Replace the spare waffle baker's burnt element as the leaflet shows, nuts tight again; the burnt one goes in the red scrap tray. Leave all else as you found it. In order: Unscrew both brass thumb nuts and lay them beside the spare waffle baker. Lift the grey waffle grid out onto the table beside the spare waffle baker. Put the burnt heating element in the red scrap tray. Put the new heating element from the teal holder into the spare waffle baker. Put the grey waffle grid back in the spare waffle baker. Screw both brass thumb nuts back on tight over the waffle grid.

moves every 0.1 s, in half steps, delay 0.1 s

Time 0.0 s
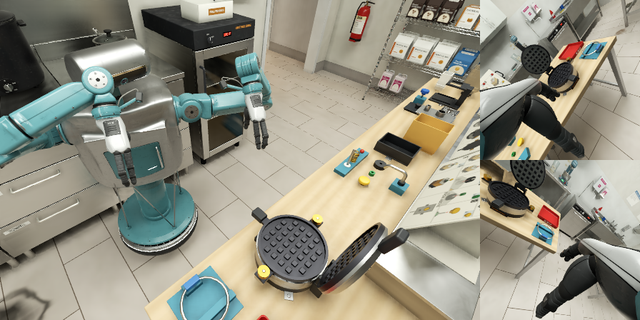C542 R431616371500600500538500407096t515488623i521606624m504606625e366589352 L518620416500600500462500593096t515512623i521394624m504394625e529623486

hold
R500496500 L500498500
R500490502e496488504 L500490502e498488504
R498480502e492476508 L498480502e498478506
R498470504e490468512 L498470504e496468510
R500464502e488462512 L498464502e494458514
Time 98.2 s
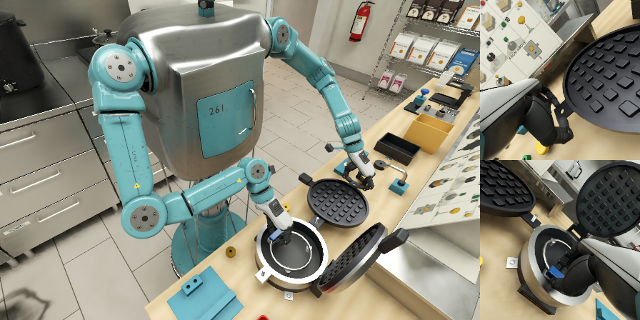C542 R535658347500600499567500426017t515532624i520563625m504563625e453613331 L612658397502600498433502574014t517473607i517433608m506455563e585593486

R500486498t500499500i500503500m500503500e506492490
R500468500t500498500
R500452500t500498499
R500446500t500497500i500501500
R500452498i501501500m500501500
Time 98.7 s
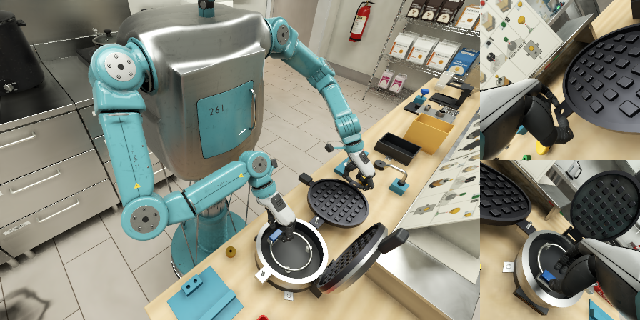C542 R536649347500600500567500426022t514529624i520566625m504566625e456611329 L612658397501600498433502574014t517473607i517433608m506455563e585593486

R500472500t501498501i501501500
Ri501501500
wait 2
Rt500498500i500502500
Rt500491501i499512502m500493496
Rt500477502i497525502m501481478
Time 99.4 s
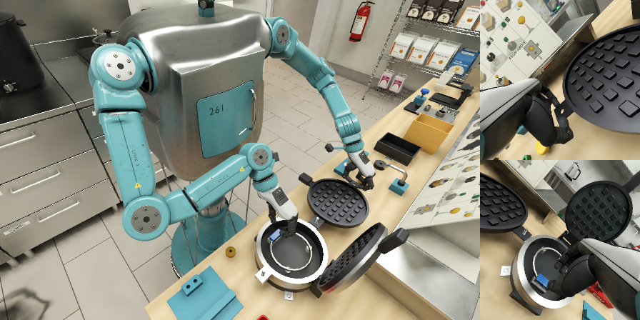C542 R536646347500600500567500426029t515524625i521571626m504566624e457610328 L612658397501600498433502574014t517473607i517433608m506455563e585593486

Rt500468500i495532499m501479462
Rt500470497i498526496m499486459 Lt501486494i503514493
Rm500494472
Ri497506498m501500489
Rm501499495
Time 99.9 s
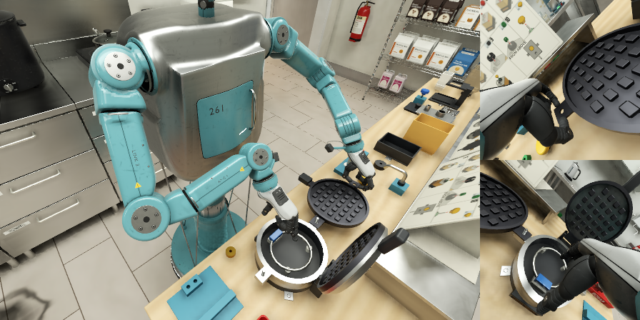C542 R536646347500600500567500426069t515489623i517602625m505544577e457610328 L612658397501600498433502574014t517473607i518433608m506455563e585593486

hold
R504498500t500507501i499496501
R526496507t500512501i500490501
R550492515t500515500i500487501
R568490518498500498500t500512496i500491499e564490520
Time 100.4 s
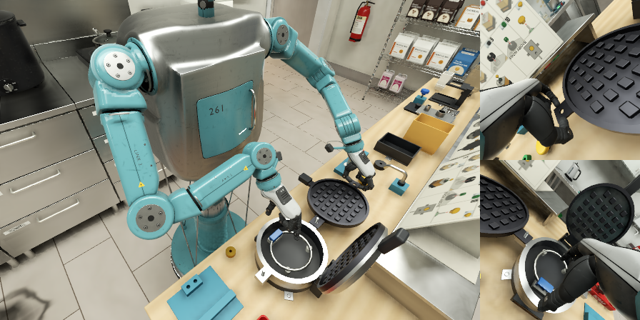C542 R541645348500600500567500426054t515499624i515593626m506543575e462610330 L612658397502600498432502574014t517473607i518433608m506455563e585593486

R578492520t500511490i500491491e571486526
R585490522498500496500t500505493i500490485e575484532
R585490522498500496500t500502495i500496492
R570508518t500503493i500498493
R550528513498500498500t500509496i501496501m500500498
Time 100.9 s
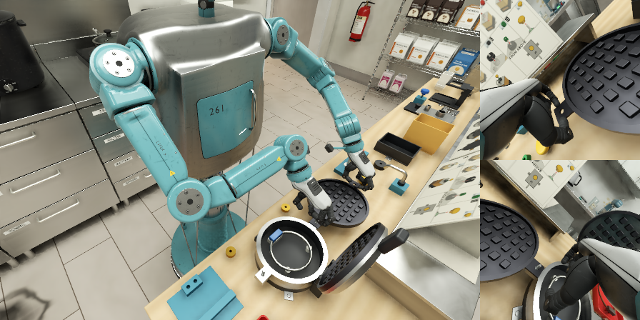C542 R562644354501600498567498426038t515510615i515582614m506543575e480606339 L612658397501600498432502574014t517473607i518433608m506455563e585593486

R526544507t500502496i500499497m500501500
R508548504t500500498
R498544502m500500501
R498536500
R498532500
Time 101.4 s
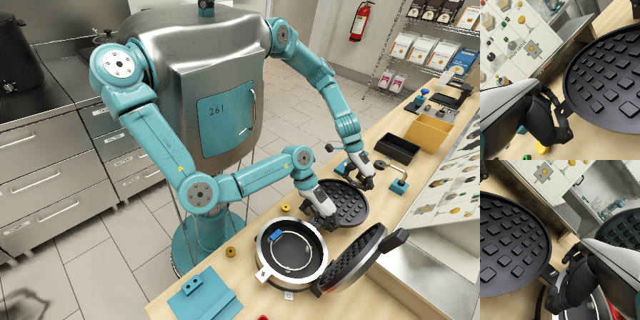C542 R566655355502600497567497426034t515513610i515581611m506544575e481608344 L612658397502600498432502574014t517473607i518433608m506455563e585593486

R500528500
R500518500
hold
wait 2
Rt501505496i501494496
R500498502t502511496i502489496
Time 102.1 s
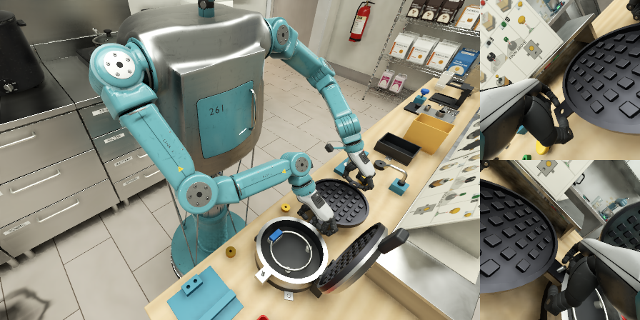C542 R566659355502600497567497426034t515513610i515581611m506543575e480609345 L612658397501600498432502574014t517473607i518433608m506455563e585593486

Rt502511497i502489497
Rt501511499i501490500
Rt499501499i500498499m500500499
Rt500508497i501491496m500500497
Rt502517493i504483490
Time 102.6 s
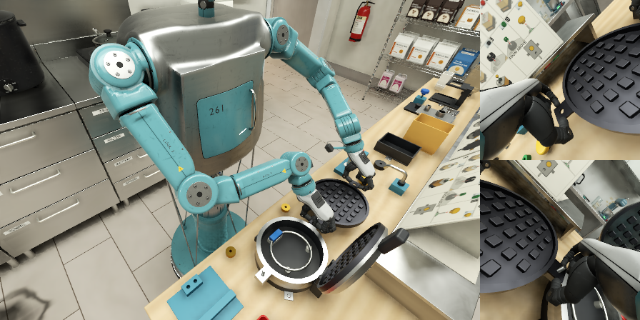C542 R566659355502600497567497426017t517524606i517569607m506543574e480609345 L612658397501600498432502574014t517473607i518433608m506455563e585593486

Rt503524490i505478487m500500497 Lt502485493
Ri504480489m500500497
Rt503526488i504477488m500500497
Rm500500497
Rt503526487m500500497
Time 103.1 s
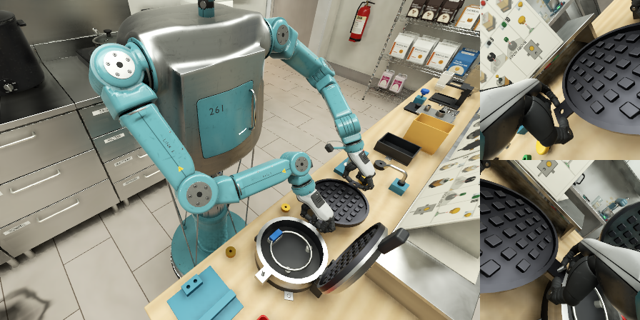C542 R565659355502600497567497426014t517527606i518566606m506544569e480609345 L612658397502600498433502574014t517473607i518433607m506455563e585593486

Rt503525487m500500497
Rt503524488i504478488m500500497
Rt503523489i504479489m500500497
Rt503522490i504480490
Rt503521490m500501498
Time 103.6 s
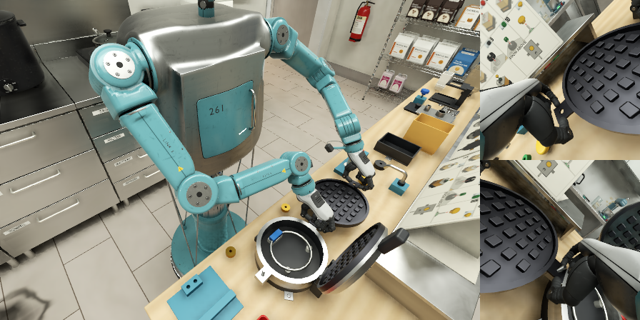C542 R565659355502600497567497426014t517527606i517566607m506544564e480610345 L612658397502600498433502574014t517473607i518433607m506455563e585593486

Rt503520490i504481491
Rt502520491
Rt502519491i503482492
hold
R502498500
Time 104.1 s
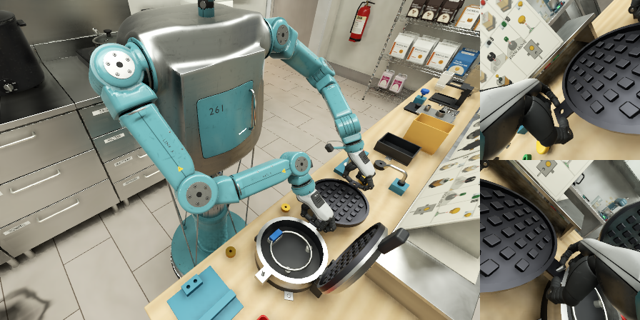C542 R566659355502600497567497426014t517526606i517566607m506545563e480609345 L612658397501600498432502574014t517473607i518433607m506455563e585593486

R500496500t502518492i503483492
R500494500 L500494502
R502490500e504492492 L500490502
R502484500 L500486502
R500480500 L500480500
